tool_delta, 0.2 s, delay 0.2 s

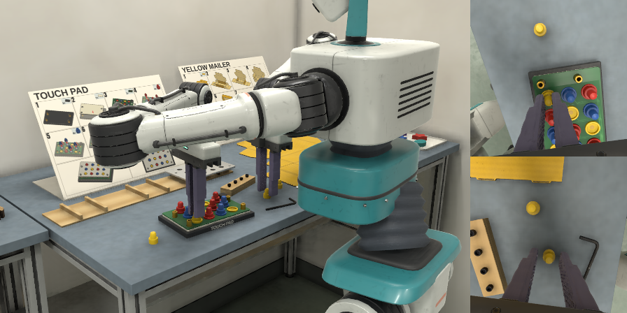R 85 508 1319, 0 100 0, 61 0 -79, 34. L -87 484 1123, 0 100 0, -61 0 79, 12. Base. Camera 1354, 0 30 95, 100 0 0

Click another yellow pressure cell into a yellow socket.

R500500500500500500466 L499499500500500500515 B500500500
